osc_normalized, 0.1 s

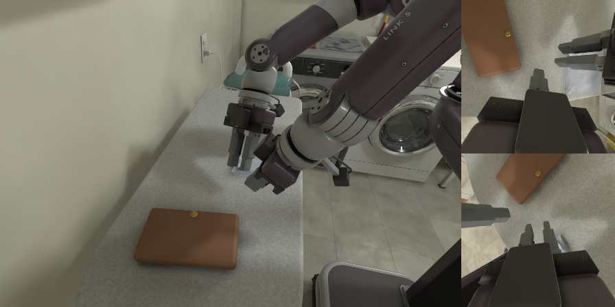R 582 77 952, 8 53 -84, 89 -42 -18, 23. L 541 143 967, 45 -22 -86, -26 -96 12, 0. Camera 522 494 1314, 15 -77 -62, -98 -21 3

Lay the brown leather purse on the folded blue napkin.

[0.030, 0.053, 0.012, 0.056, 0.048, -0.087, 0.45, 0.064, 0.123, -0.006, -0.020, 0.035, 0.045, 1.00]
